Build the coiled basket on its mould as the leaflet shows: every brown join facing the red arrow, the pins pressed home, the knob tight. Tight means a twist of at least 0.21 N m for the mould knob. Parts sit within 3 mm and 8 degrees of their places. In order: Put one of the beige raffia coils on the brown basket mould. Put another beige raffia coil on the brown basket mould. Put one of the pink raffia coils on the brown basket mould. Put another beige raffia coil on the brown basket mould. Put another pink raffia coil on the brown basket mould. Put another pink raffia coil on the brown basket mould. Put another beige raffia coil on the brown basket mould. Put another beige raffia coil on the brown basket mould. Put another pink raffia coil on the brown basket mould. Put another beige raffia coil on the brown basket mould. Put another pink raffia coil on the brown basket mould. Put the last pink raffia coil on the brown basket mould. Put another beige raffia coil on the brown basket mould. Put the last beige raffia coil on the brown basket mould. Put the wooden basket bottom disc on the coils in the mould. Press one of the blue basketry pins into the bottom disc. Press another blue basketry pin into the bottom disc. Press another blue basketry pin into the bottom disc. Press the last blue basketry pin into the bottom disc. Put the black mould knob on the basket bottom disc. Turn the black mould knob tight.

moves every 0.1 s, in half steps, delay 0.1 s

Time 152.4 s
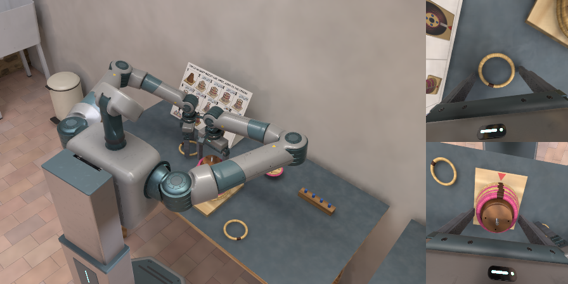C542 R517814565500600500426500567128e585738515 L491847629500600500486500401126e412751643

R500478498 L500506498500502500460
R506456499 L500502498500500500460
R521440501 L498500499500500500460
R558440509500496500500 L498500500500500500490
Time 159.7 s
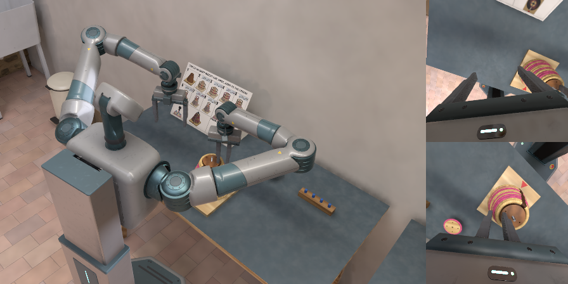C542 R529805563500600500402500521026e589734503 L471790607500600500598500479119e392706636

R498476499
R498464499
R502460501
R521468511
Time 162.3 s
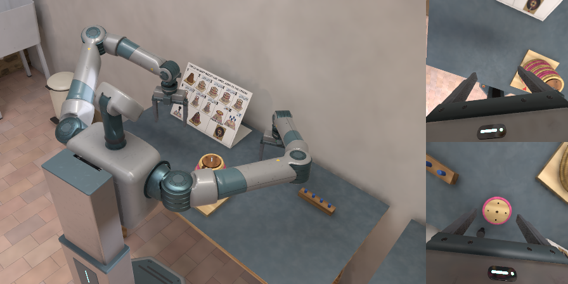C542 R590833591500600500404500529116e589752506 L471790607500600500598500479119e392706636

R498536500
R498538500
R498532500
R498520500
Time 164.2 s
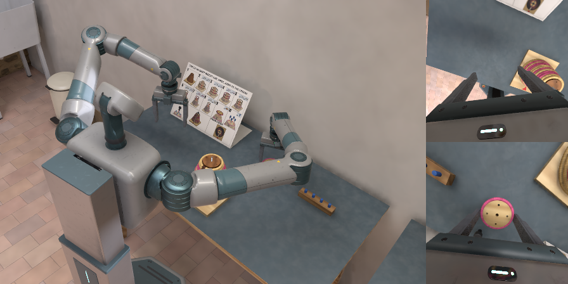C542 R585831589500600500403500526097e590750504 L471790607500600500598500479119e392706636

R372392463498436500500e500442492
R359398462499424502500
R352406457499416502500
R348412450499412502500
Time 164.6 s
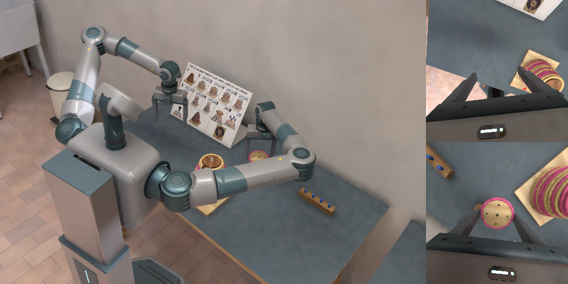C542 R568816584501600501400501497097e590743502 L471790607500600500598500479119e392707636

R347418444498410500500
R349420444498412500500
R353428445496422501500
R358440448496434501500e477456549
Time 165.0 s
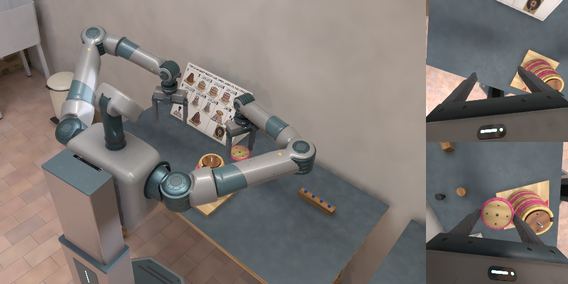C542 R541801575501600501416501446097e588734506 L471790607500600500598500479119e392707636

R371464451496454501500e477466551
R389490457499472502500e477480549
R418510466499486502500
R449518477
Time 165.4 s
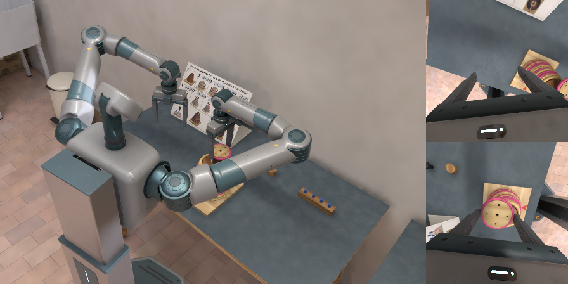C542 R522796568501600500432501427097e585730513 L471790607500600500598500479119e392707636

R474516488
hold
hold
hold
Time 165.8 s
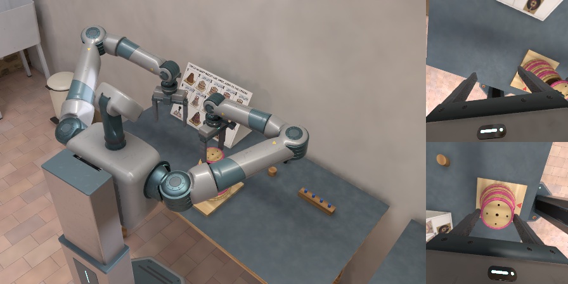C542 R517798566500600500433500426097e584731515 L471790607500600500598500479119e392707636

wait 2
R497500497
R495502495
R493506496
R493510496
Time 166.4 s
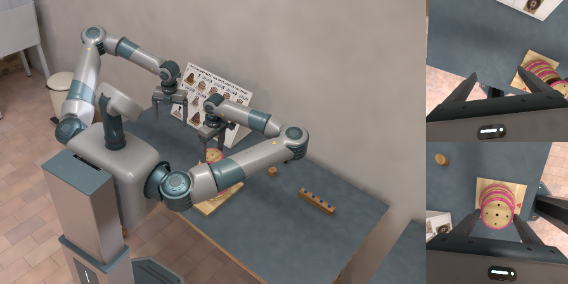C542 R517799566500600500433500426097e584731515 L471790607500600500598500479119e392706636

R495512497
R498512499
R497512497
R499510496
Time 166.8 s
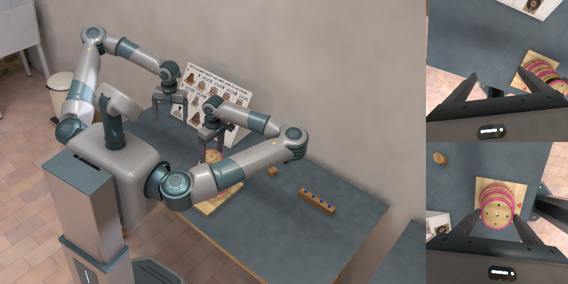C542 R517801566500600500433500426097e584732515 L471790607500600500598500479119e392706636

R499512496
R499512496
R497514497
R497514497
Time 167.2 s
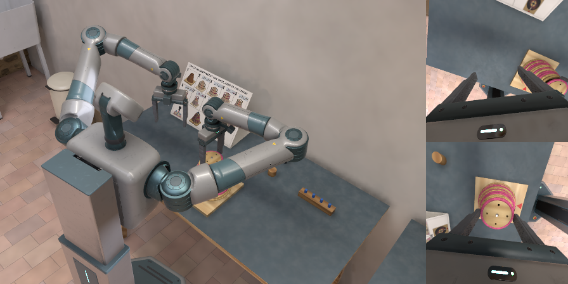C542 R517803566500600500433500426097e584734515 L471790607500600500598500479119e392706636

R499514496
R499512496
R501508496
hold
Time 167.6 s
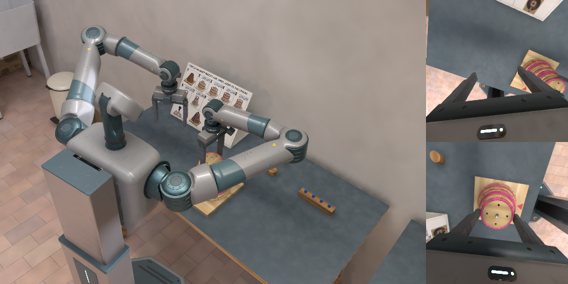C542 R517805566500600500433500426097e585735515 L471790607500600500598500479119e392706636

hold
hold
R500498498500500500500
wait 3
R500498498500500500514
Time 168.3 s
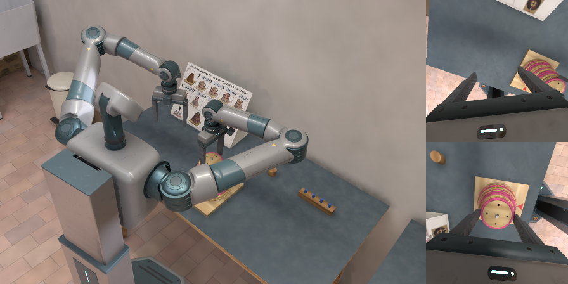C542 R517805566500600501433501426097e585735515 L471790607500600500598500479119e392707636

R500498498500500500509
hold
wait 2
R498494500
R498486500
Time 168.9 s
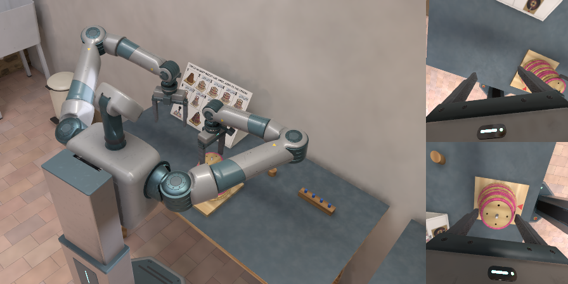C542 R517805565500600501433501426106e585735515 L471790607500600500598500479119e392706636

R508468500498500500500
R524450498
R560452494
R598468489500500500460
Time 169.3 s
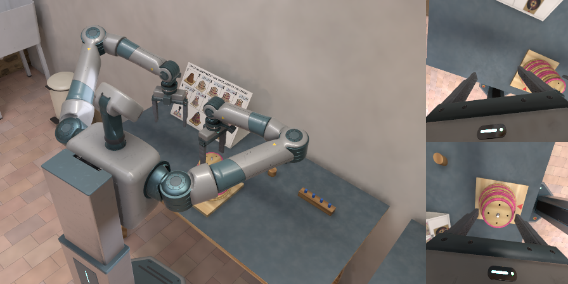C542 R518801566500600500433500426106e585733514 L471790607500600500598500479119e392706636

R632494485500500500460
R652518484500500500460e537534388
R662538482500500500460e531540390
R668550480500500498461e526540393
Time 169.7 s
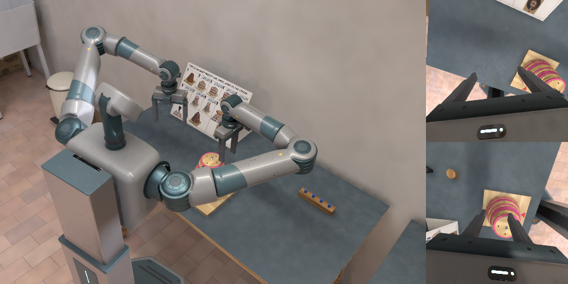C542 R540799564499600500433499426049e592737494 L471790607500600500598500479119e392706636

R672556481e520542403
R675560485e513540419
R677562484e509540434
R679564484e505534445
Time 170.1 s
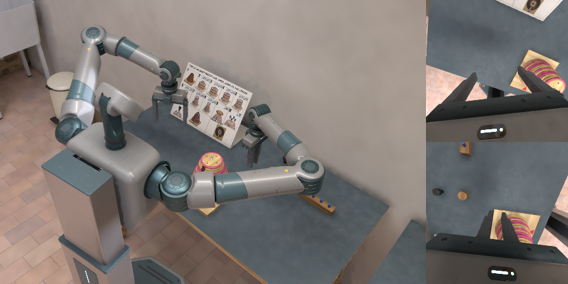C542 R568808562499600500433499426025e594743480 L471790607500600500598500479119e392707636

R675564483501500498500
R669564484
R665564483
R661564486
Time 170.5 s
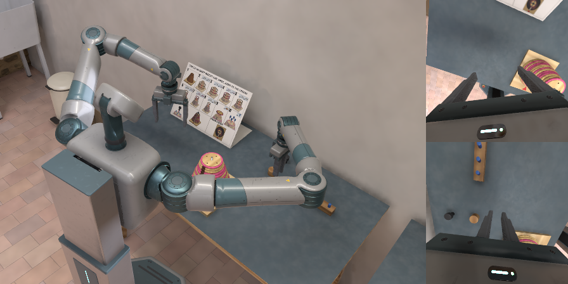C542 R592817560498600500433499426025e595747475 L471790607500600500598500479119e392707636

R645560486
R624552487
R588540491
R556532495
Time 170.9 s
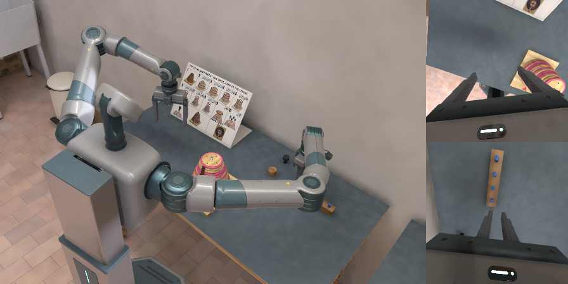C542 R617827557498600500433499426025e595752475 L471790607500600500598500479119e392707636

R527520500
R511510502
hold
hold
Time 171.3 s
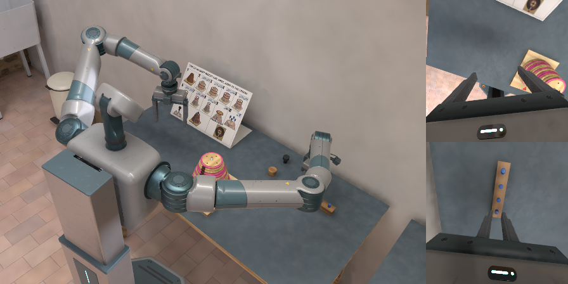C542 R624832557499600500433500426025e595754477 L471790607500600500598500479119e392707636

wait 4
R496496501
hold
hold
R496496499
hold
hold
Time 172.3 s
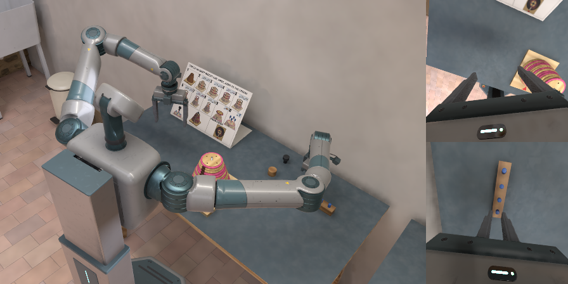C542 R624832557500600500433500425025e595754477 L471790607500600500598500479119e392707636

R495506497
R495518497
R495532497
R495538497e498514511
R496536499e498510511
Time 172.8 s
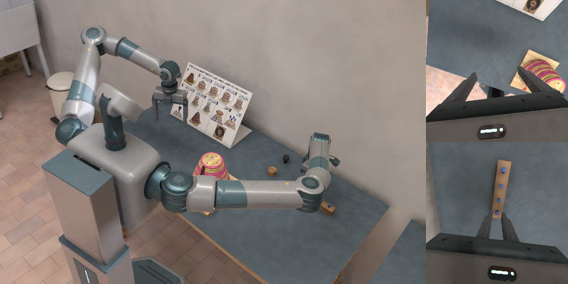C542 R624835556500600500433500426025e595755477 L471790607500600500598500479119e392707636

R496528499
R498516499
R498506499500498500475
L498498499
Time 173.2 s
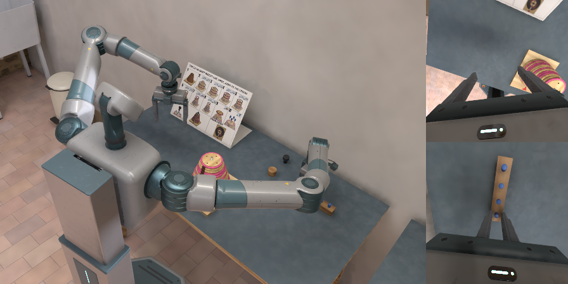C542 R624840556500600500433500426025e595756478 L471790607500600500598500479119e392706636

R496500501
hold
hold
hold
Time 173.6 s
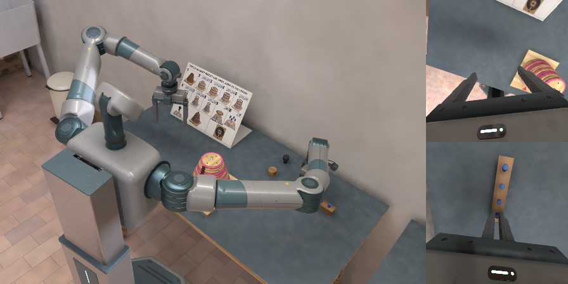C542 R624840557500600500434500425011e595756478 L471790607500600500598500479119e392706636

R496496499
R496488499
R494474499
R492446500
R480418501
R441402502
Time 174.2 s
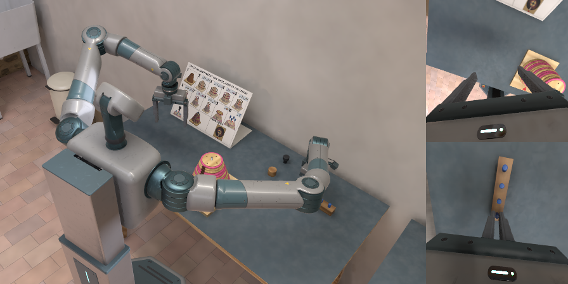C542 R623836557500600500434500425011e595754477 L471790607500600500598500479119e392706636

R400398502
R364408506
R343416507
R335426507e499468504
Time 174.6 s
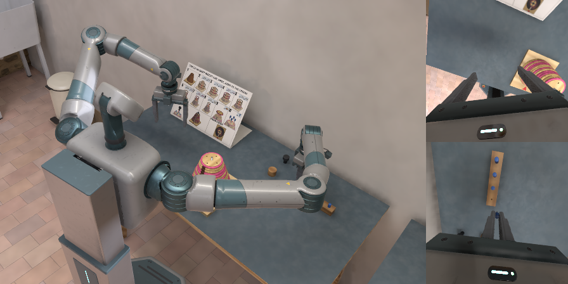C542 R608821557500600501434501425011e595748473 L471790607500600500598500479119e392706636

R331430508e498466519
R329434508
R327436507
R329436506
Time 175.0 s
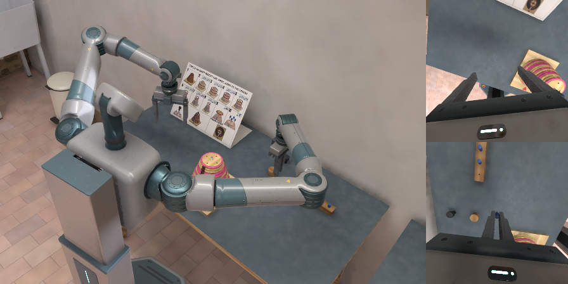C542 R581810559501600500434501425011e595743475 L471790607500600500598500479119e392707636

R330436504
R326438503e488456579
R322442504e482450595
R326448505
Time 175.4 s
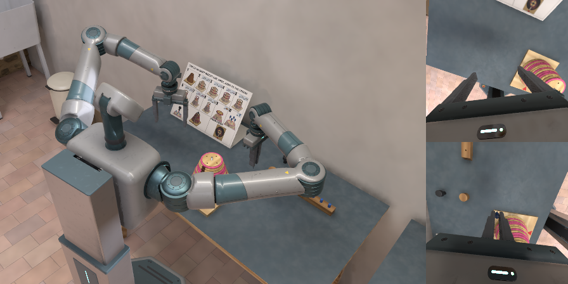C542 R558801560501600500434501425011e594739483 L471790607500600500598500479119e392707636

R338456504
R359470503
R383484501
R418498501
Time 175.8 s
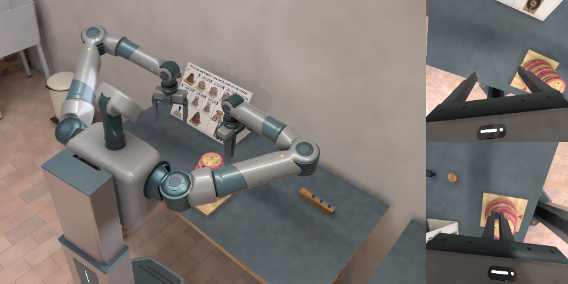C542 R532794561501600500434501425011e590731499 L471790607500600500598500479119e392706636

R451508500
hold
hold
hold
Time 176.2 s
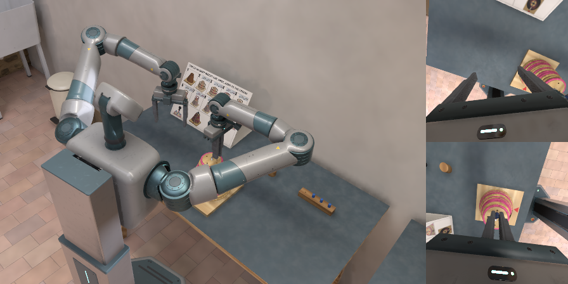C542 R522794561500600500434500425011e587730507 L471790607500600500598500479119e392706636

R498500499
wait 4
R500500498
hold
hold
R500502498
R501504498
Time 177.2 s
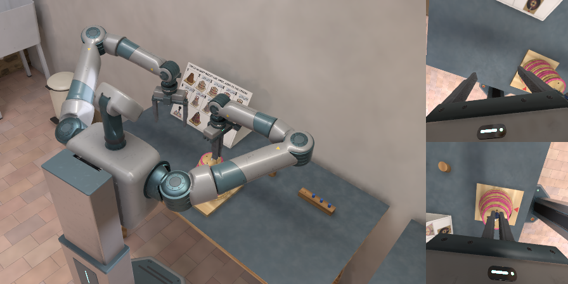C542 R522795561500600500434500425011e587730507 L471790607500600500598500479119e392706636

R503508497
R503510497
R501512498
R500512498
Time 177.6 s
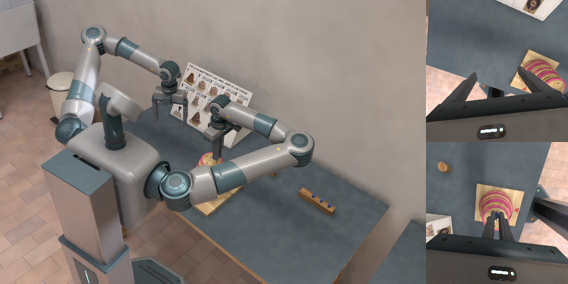C542 R523796560500600500434500425011e588731507 L471790607500600500598500479119e392706636

R498512499
R496512499e497500505
R498512499e499502502
R500512498
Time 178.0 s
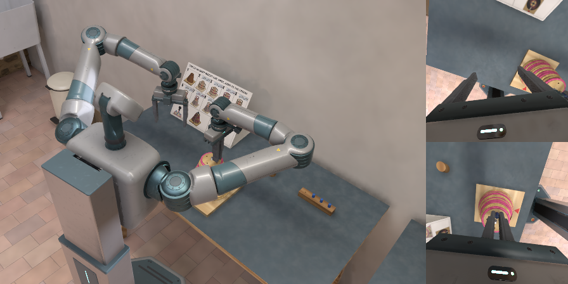C542 R523799560500600500434500425011e588732507 L471790607500600500598500479119e392706636

R500514498
R500516498
R500516498
R499518496
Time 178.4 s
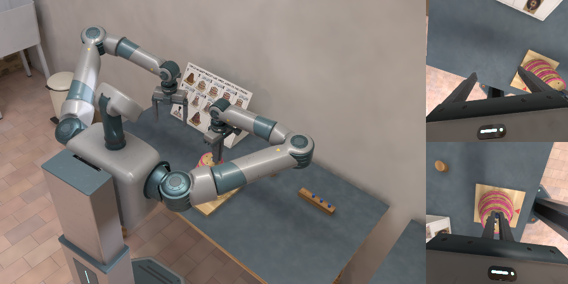C542 R523800560500600500434500425011e588733506 L471790607500600500598500479119e392707636

R500518498
R500518498
R500516498
R500498498
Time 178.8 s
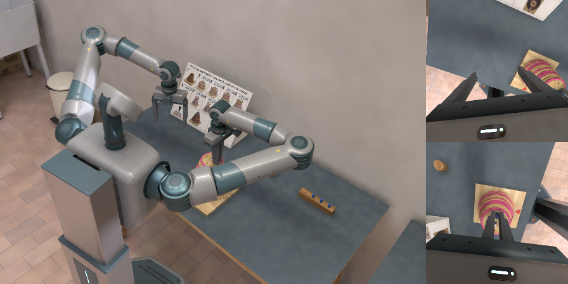C542 R523802561500600500434500425011e588734507 L471790607500600500598500479119e392707636

hold
hold
hold
hold
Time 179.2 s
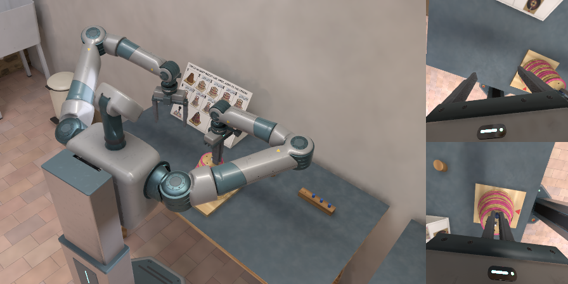C542 R523802561499600500434499425011e588734506 L471790607500600500598500479119e392707636

hold
hold
R499496496
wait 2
R499496496500500498515
R499496496500500498508
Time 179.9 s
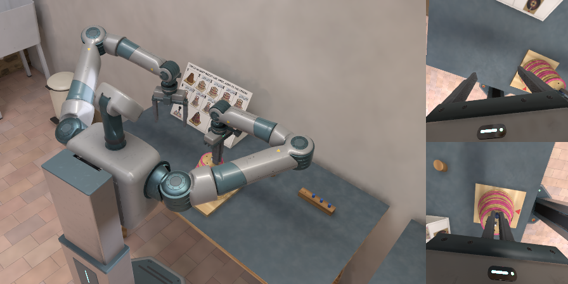C542 R523802561499600500434500425011e588734506 L471790607500600500598500479119e392707636

hold
hold
R498498500
hold
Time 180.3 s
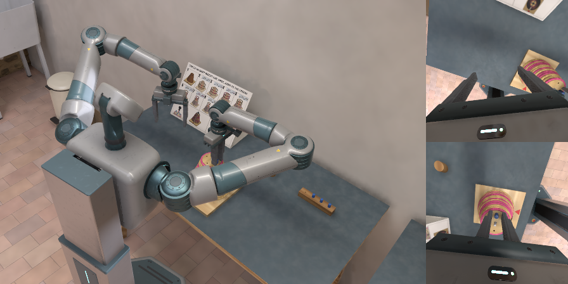C542 R523802560500600500434500425026e588734507 L471790607500600500598500479119e392707636

hold
hold
R500494498
R500486498
R509476496
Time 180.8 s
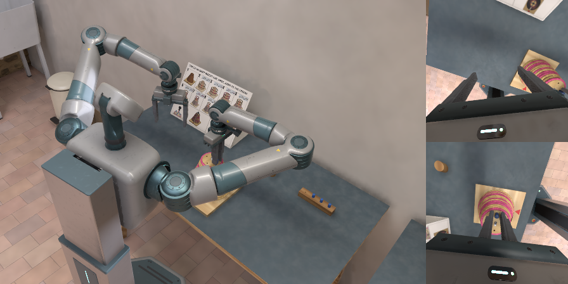C542 R523801560500600500434500425019e588734507 L471790607500600500598500479119e392707636

R525466494
R557472490
R595492485
R630516483500500500506e529532396
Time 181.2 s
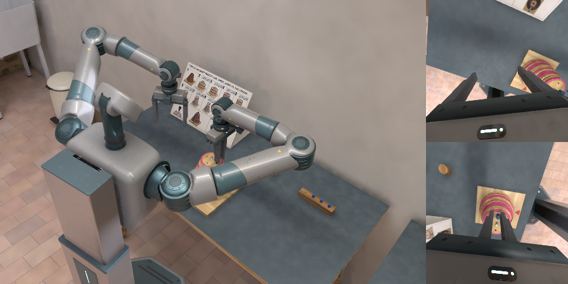C542 R528797560500600500434500425019e590733499 L471790607500600500598500479119e392707636

R654534483e527540389
R669544484e521544392
R673550483e515546402
R674554479e510538411
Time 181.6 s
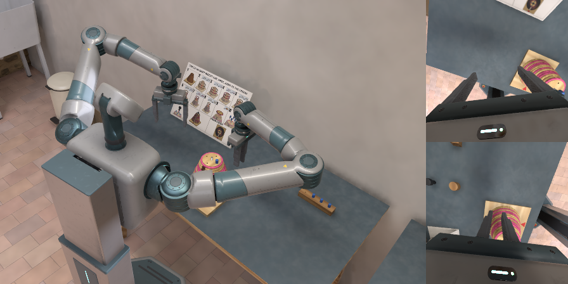C542 R553802558499600500434499425025e594740481 L471790607500600500598500479119e392707636

R673554475
R669556476
R664558481
R663562485
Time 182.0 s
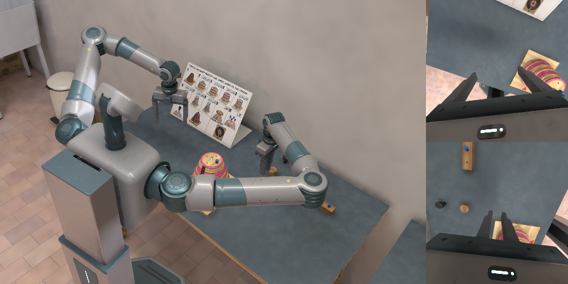C542 R577810555499600500434499425025e595744472 L471790607500600500598500479119e392707636

R665564485
R665564485
R660564482e503520514
R650560482
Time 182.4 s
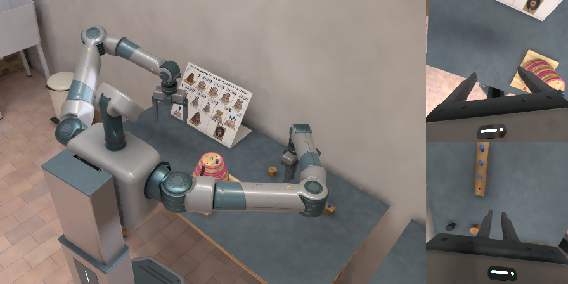C542 R607822552499600500434499425025e595750468 L471790607500600500598500479119e392707636

R633554487
R603544492
R570534493
R541520498
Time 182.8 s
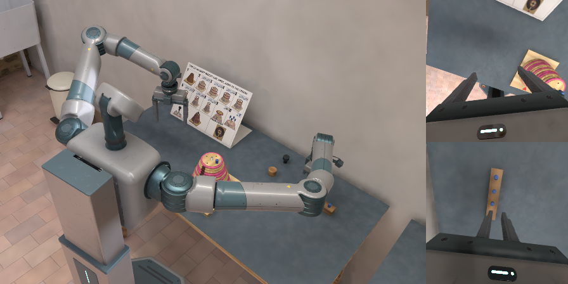C542 R628831550499600500434499425025e595753472 L471790607500600500598500479119e392707636

hold
R504502501
hold
hold
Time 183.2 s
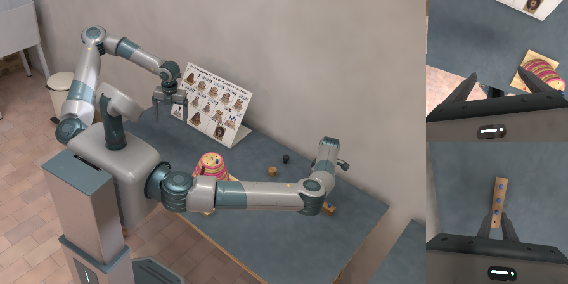C542 R631833550500600500434500425025e595753473 L471790607500600500598500479119e392707636

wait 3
R496496501
hold
hold
R496504501
R494514501
R494528501
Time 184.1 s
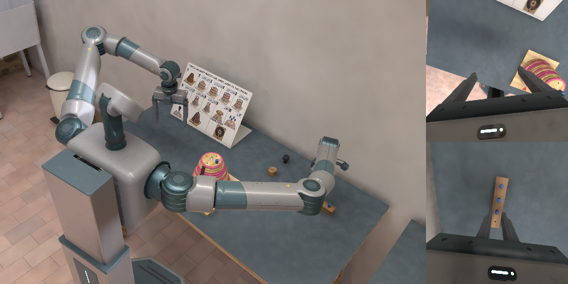C542 R631834550500600500434500425025e595754473 L471790607500600500598500479119e392707636

R496534501
R498532499
R498524499
hold
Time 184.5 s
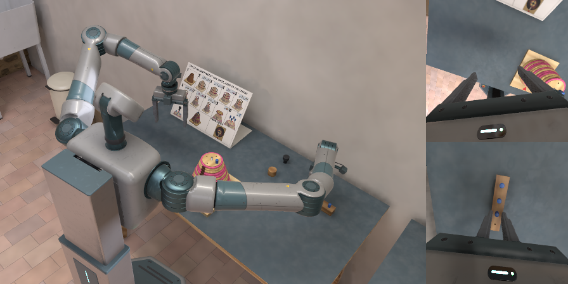C542 R631839550500600500434500425025e595756474 L471790607500600500598500479119e392707636

R498504500500502500475
hold
R496498499
R496498499500500500500
